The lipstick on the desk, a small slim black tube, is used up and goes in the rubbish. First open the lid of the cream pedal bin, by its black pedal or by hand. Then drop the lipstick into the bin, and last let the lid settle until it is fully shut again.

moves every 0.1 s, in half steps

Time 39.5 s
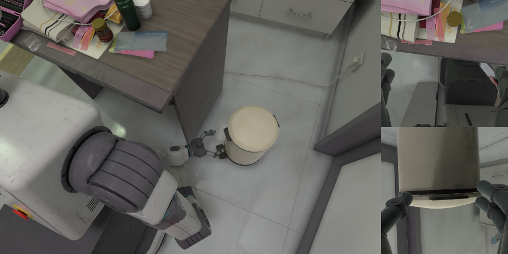C569 R511765329581543540455500589088t500447646i512552647m488552647e485679238 L395577389501600500591499460126t500575645i512426647m488426647e312561380

R497438493501498503500t500484500i500519499m500519499
R499434490499498502500t500483500i500519500m500515500
R501434491500498500500t500489501i500512500m500513500
R501438491500498500500i500507500m500508500
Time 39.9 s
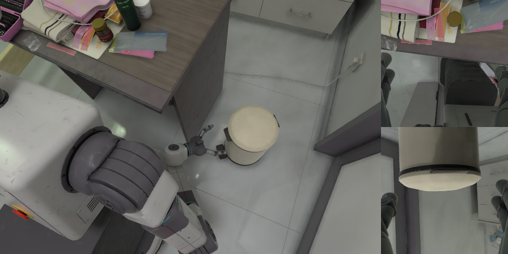C569 R511751328579544542454500589126t500428646i512573647m488572647e490675230 L395577389501600500591499460126t500575645i512426647m488426647e312561380

R503436492499496502500t500496500
R505438489499496502500t500497499
R509440487499496502500t500498499
R514438486
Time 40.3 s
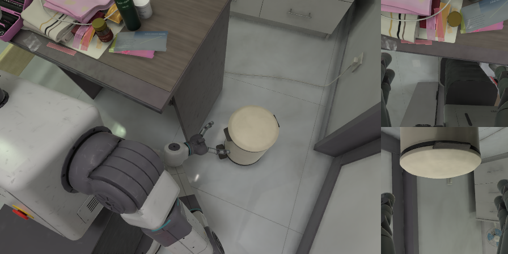C569 R512738325577547544451500587126t500425646i512574647m488574647e495669222 L395577389501600500591499460126t500575645i512426647m488426647e312561380

R519440482499496502500
R523442480499496502500e542458473
R524444478501496503500
R526446479499496502500
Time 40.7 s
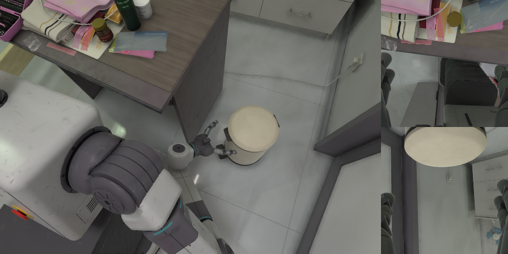C569 R517726321575548546448499585126t500425646i512574647m488574647e503660216 L395577388501600500591499460126t500575645i512426647m488426647e312561380

R522454481499496502500
R520460485500496500500
R516470487
R511480491500498500500
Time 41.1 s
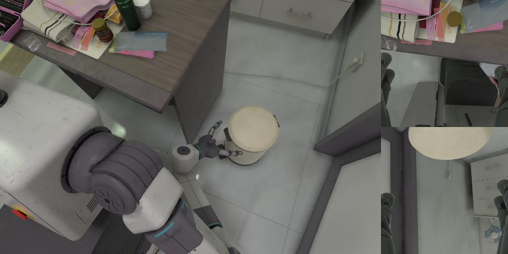C569 R521719318573549547446500584126t500425646i512574647m488574647e510651212 L395577389501600500591499460126t500575645i512426647m488426647e312561380

R506488494
hold
hold
hold
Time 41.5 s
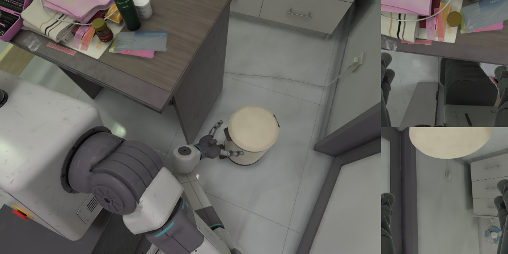C569 R522718318573549548445500584126t500425646i512574647m488574647e512649212 L395577389501600500591499460126t500575645i512426647m488426647e312561380

hold
hold
hold
hold
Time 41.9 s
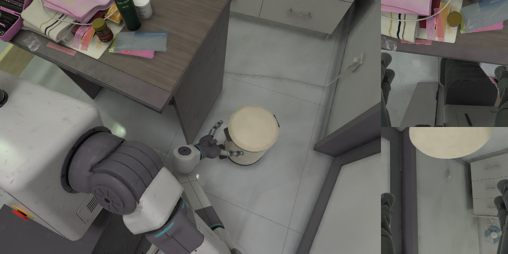C569 R522718318573549548445500584126t500425646i512574647m488574647e512650212 L395577389501600500591499460126t500575645i512426647m488426647e312561380

done
